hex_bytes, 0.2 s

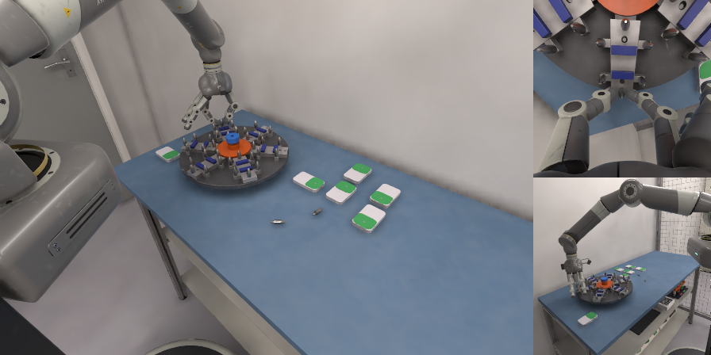R -188 464 966, 0 100 0, -94 0 -34, 13, tips 0 -20 176, 30 124 157, 0 17 178, -30 124 157. Base. Camera 556, -3 61 79, 100 5 0

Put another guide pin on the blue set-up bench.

802801832800800800FFF8008367FF8008008008007DA801800800800800800800
